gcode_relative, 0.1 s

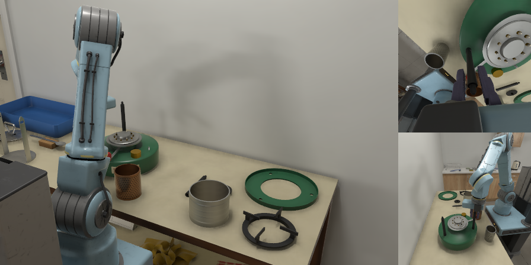R 403 260 169, 0 0 -100, 93 -36 0, 23. Camera -472 -569 668, 81 41 -41, 46 -89 1

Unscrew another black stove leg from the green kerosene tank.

G91 G1 X0.5 Y1.7 Z-0.1 A0.1 B0.0 C-11.2 S22.6
